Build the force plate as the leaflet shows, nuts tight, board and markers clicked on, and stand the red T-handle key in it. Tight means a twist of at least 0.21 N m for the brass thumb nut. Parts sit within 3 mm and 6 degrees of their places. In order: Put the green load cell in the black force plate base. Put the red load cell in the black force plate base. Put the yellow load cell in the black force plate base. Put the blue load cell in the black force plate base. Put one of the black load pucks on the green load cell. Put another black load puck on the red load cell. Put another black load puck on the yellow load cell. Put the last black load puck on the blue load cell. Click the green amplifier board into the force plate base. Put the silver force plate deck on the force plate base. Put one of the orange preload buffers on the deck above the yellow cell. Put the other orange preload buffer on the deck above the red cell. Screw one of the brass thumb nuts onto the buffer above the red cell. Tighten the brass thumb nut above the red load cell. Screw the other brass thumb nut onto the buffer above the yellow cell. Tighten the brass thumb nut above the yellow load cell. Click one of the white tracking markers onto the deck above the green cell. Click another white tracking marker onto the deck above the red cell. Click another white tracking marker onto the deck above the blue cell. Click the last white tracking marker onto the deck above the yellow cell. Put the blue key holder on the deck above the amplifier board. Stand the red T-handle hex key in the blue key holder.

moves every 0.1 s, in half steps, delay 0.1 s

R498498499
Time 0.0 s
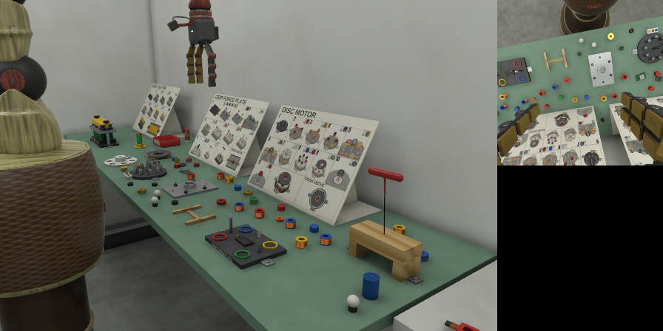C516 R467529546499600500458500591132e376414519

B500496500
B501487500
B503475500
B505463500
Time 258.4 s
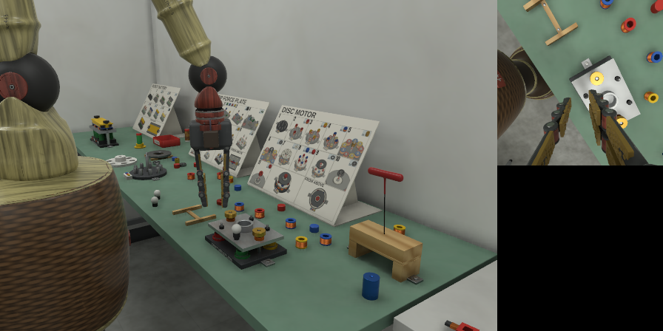C516 R476586470501600499599499510032e425426461

R426506594502490501500
R426508592502490501500
R426510592502492501500
R426512592504492501500
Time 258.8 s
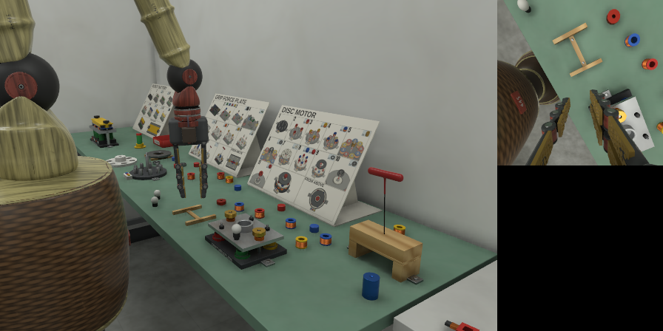C516 R461588489501600498599500517036e418425469

R426514594504492501500
R426516592503492503500
R426518592503490503500
R428520592505490503500
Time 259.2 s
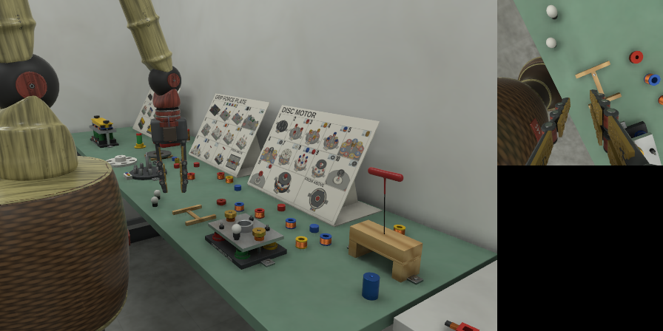C516 R446591509501600498597500523036e414426479

R431522587505492503500
R435522578505494503500
R449520562502494501500
R463518544502496501500
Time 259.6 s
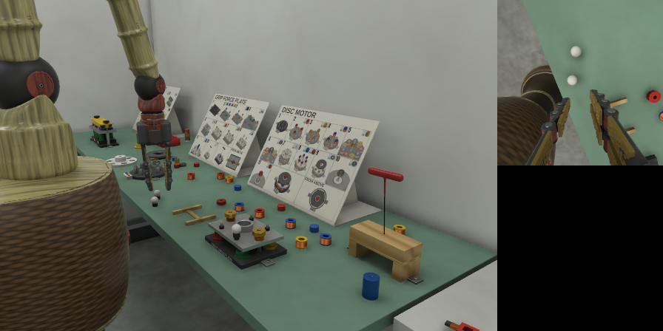C516 R432596526501600499596499528036e410430491

R478514528
R487512514
R495506505502498501500
hold
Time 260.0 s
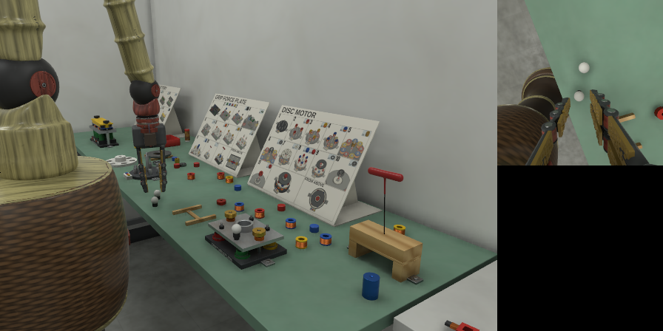C516 R427600531501600499595500530036e409432497

hold
hold
hold
hold
R499498496
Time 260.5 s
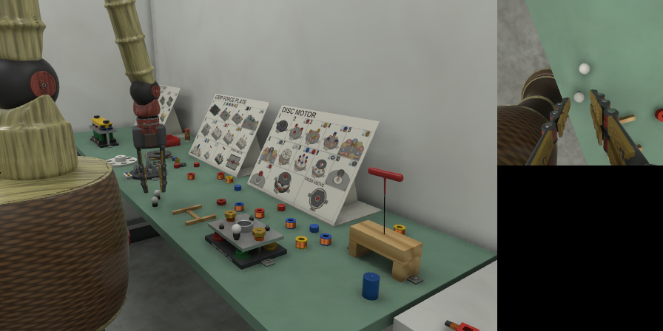C516 R427600531500600500595500531036e409433497

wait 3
R499502496
R499512494
R499526494
R497534495
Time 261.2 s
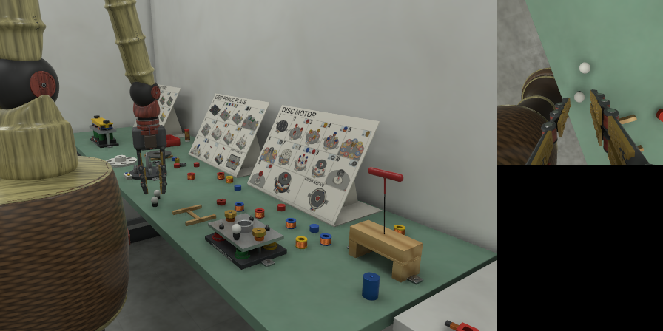C516 R427601531500600500595500531036e410434498

R497532495
R497522497502500500464
R499512496
hold
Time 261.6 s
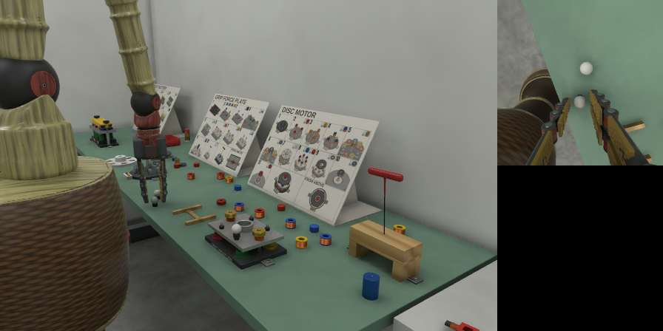C516 R427608531500600500595500531036e412438503

hold
hold
hold
hold
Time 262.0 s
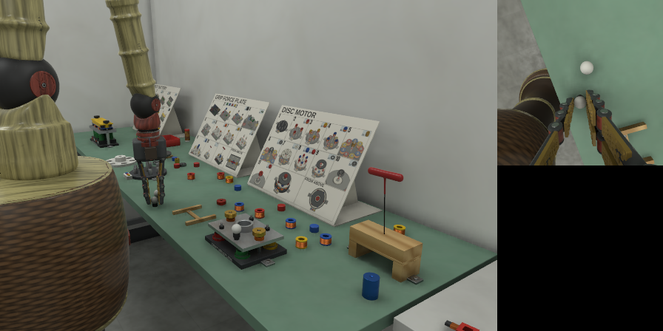C516 R427609530500600500595500530021e412439503

hold
hold
R500488498
R501476494
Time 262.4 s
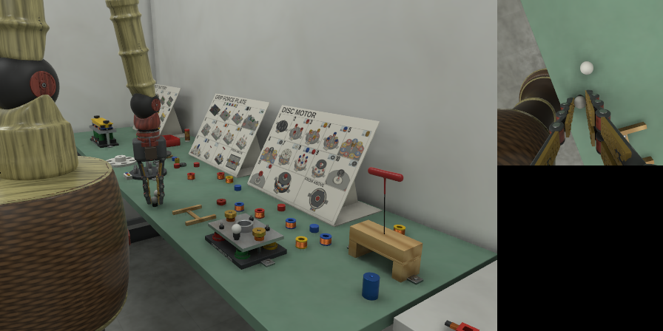C516 R427609530500600500595500530019e412439503

R510464483500496500500
R524458465500490500500
R544456444500482500500
R558458426498476500500
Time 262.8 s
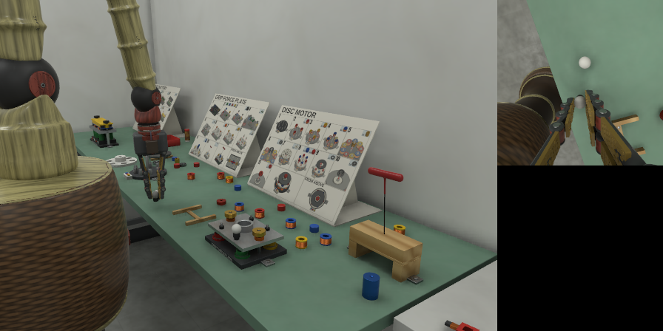C516 R430603527500600501594500534019e412434497

R564462416498472499500
R567466412498472499500
R569470411498470499500
R570474409496470499500
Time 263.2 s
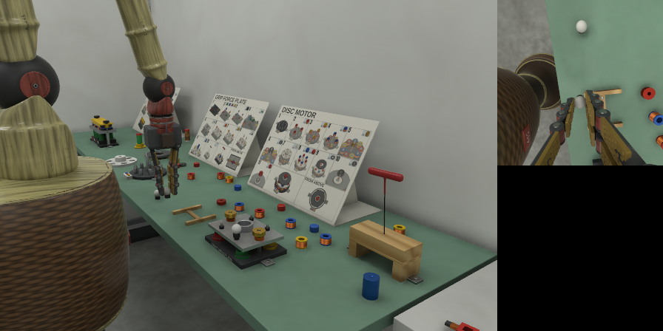C516 R443595512499600502586500551019e415428483

R571478411495470497500
R573480410497470497500
R570482409497470497500
R570482407496470499500
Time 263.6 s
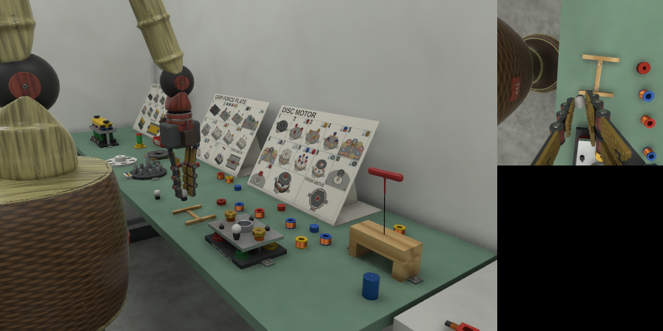C516 R458591494499600502573500568019e419426472

R570486407496470499500
R573488410496470499500
R563494419496472499500
R551500432497478497500
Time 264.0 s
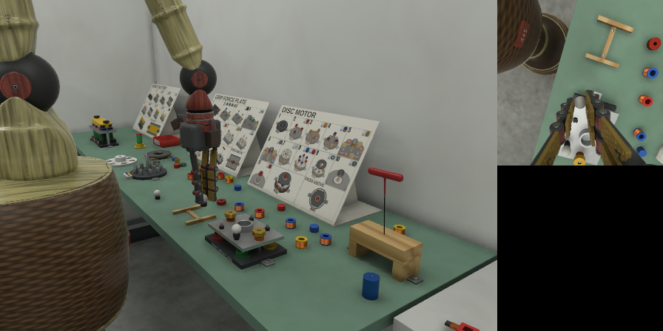C516 R473588476499600501557499582019e425426464

R536506452497484497500
R520512472498490499500
R510514489
R501514496
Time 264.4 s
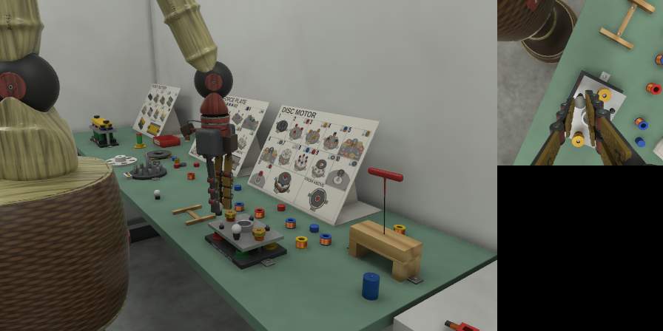C516 R481589466500600501547500588019e430428460

hold
hold
hold
hold
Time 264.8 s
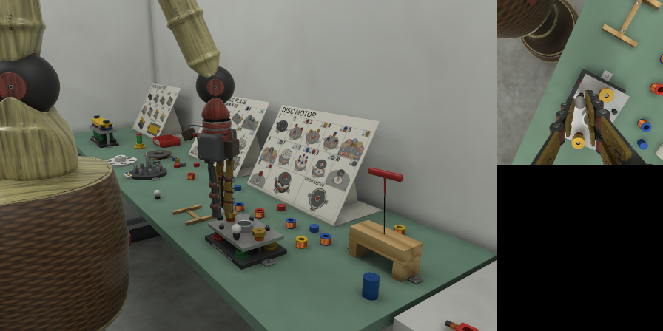C516 R482592465500600500546500589019e432430460

R500498500
R499498502
hold
hold
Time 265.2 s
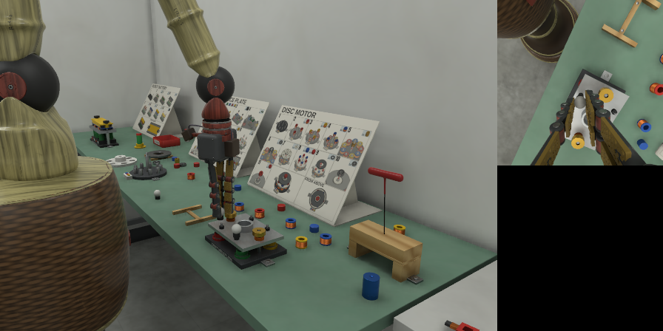C516 R482592466500600500546500589019e432430460

hold
R500502498
R502508500
R502514500
R502516500
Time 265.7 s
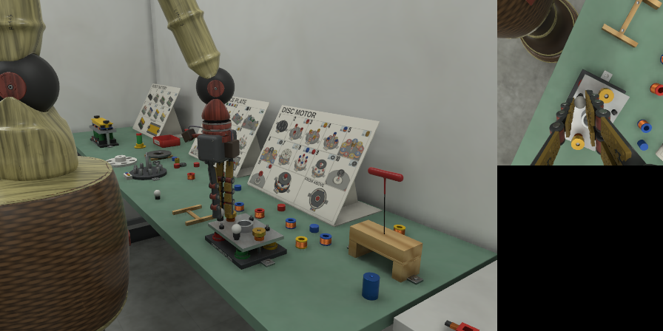C516 R482593466500600500546500589019e433430460

R500516498
R498514499
R498514500
R498514500
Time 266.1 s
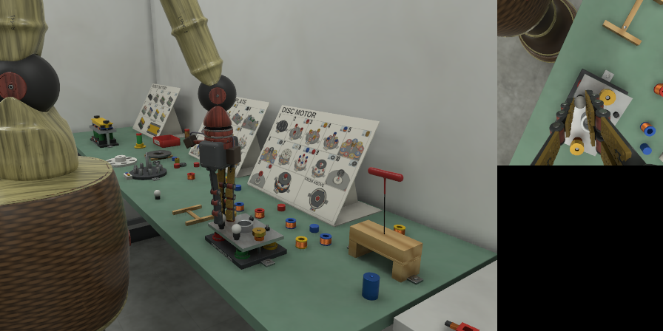C516 R482596466500600500546500589019e436432460

hold
hold
R498508499
R498502499
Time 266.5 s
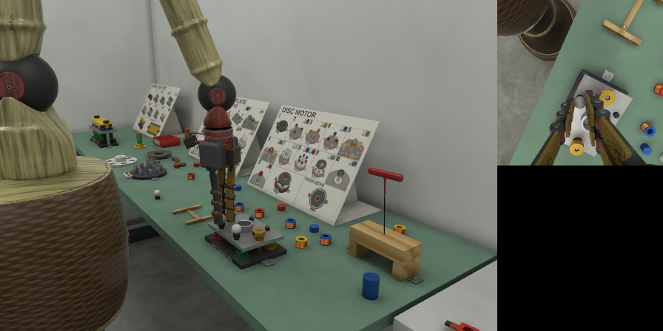C516 R482596466500600500546500589019e436433460

R496496499
R496492499
hold
hold
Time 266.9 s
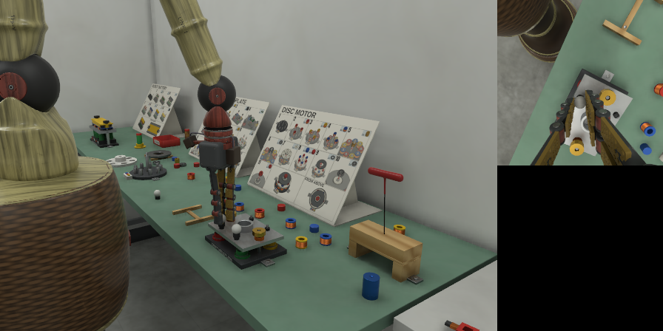C516 R482596466500600500546500589019e436432460

hold
R498492500500500500513
hold
hold
hold
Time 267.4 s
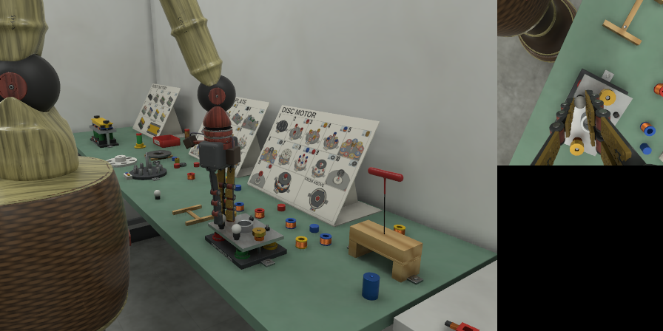C516 R482596466500600500546500589021e436432460

hold
hold
hold
R498498499
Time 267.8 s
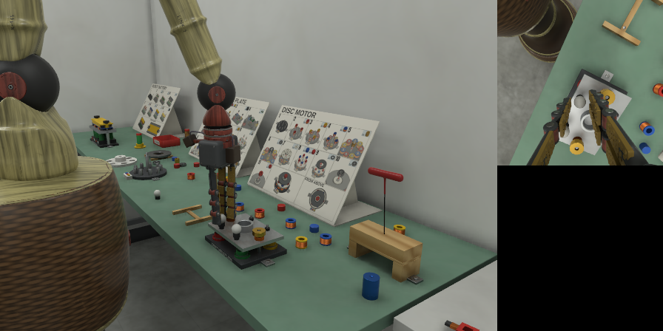C516 R482595466500600500546500589032e435432460

hold
hold
hold
R498486500
R498474500
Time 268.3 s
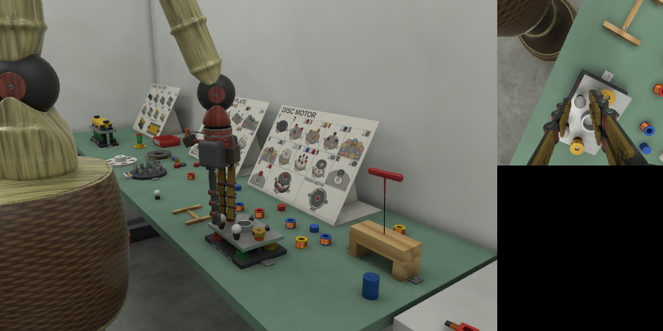C516 R482595466500600500546500589032e435432460

R495462503
R489460513500502500500
R476468535500504500500
R458478557500508500503
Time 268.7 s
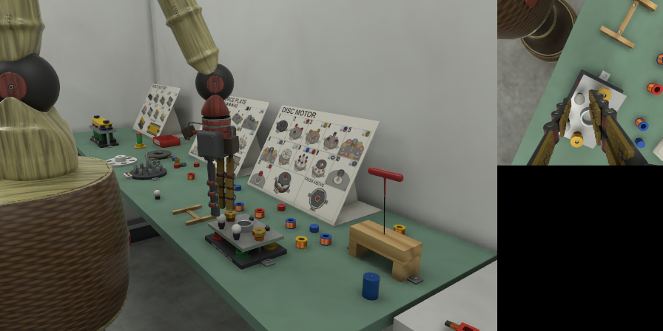C516 R481589467500600500547500588032e430428460

R445488577500510502500
R437494589500512502504
R435500596502514501500
R433504597502514501500
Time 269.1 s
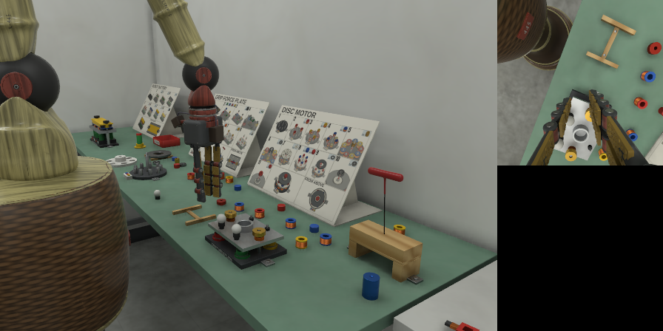C516 R471586481500600499553501585035e422425466

R433506595502512501500
R434508594504512501500
R434510594504514501500
R434512594504514501500
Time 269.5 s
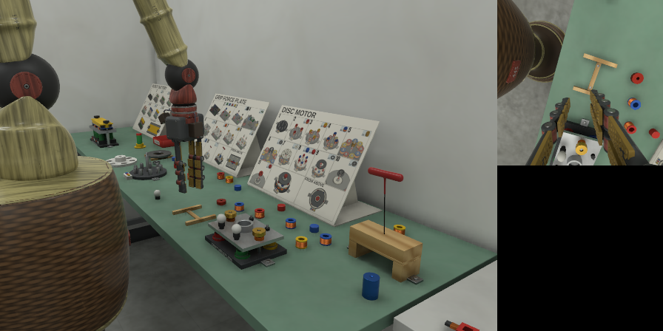C516 R457588501501600499560501580036e417425475

R434514594502514501500
R434516594502514501500
R434518594505512503500
R436518594505512503500
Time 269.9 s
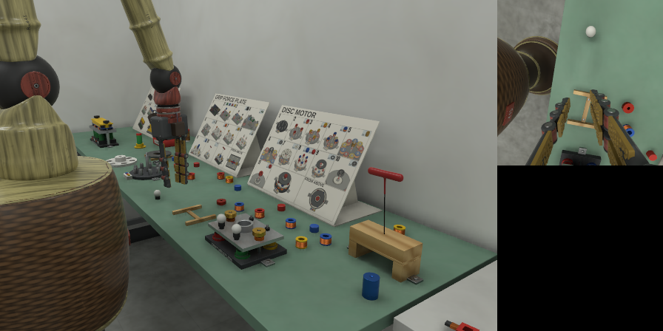C516 R444591521501600498568501573036e413428487

R437520587505512503500
R443522580504512501500
R455520562502510501500
R468518545503506503500
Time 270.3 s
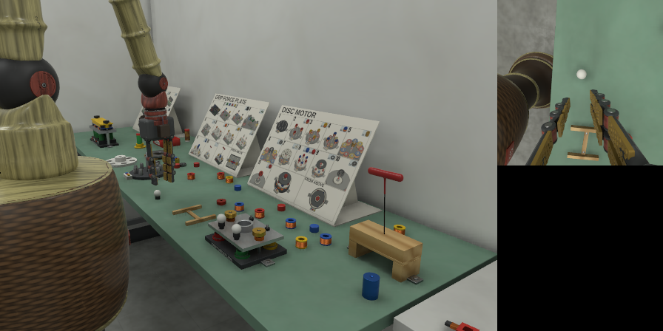C516 R431596539501600499574500567036e409432499

R480514528503504503500
R489512513
R495506503
hold
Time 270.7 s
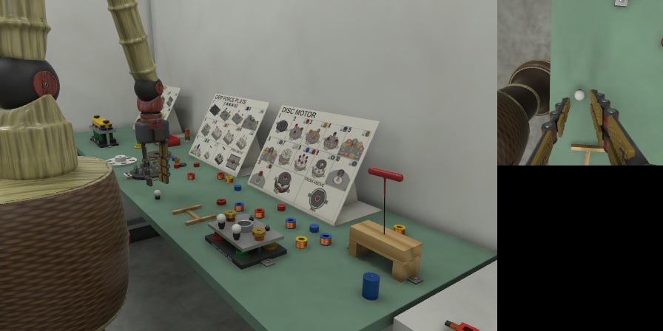C516 R426600546500600499576500564036e408435505

hold
hold
hold
hold
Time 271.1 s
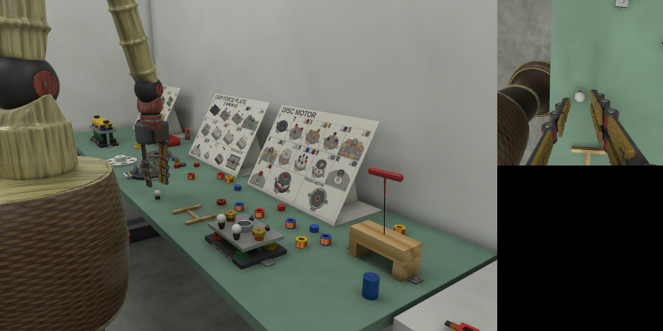C516 R426600546500600500576500564036e408435505

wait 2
R499504496
R499512496
R499526494
R499532496
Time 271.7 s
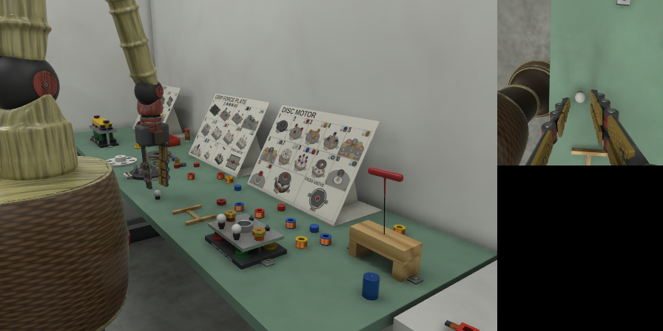C516 R426602546500600500576500564036e409436506

R499532496
R500522498501500498464
R499512496
hold
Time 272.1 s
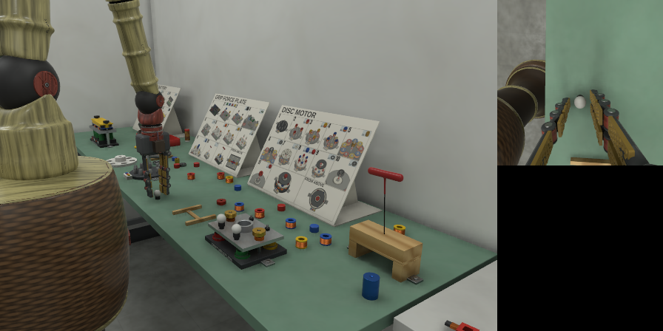C516 R426609546500600500576500564036e411441511

R500498498
hold
hold
hold
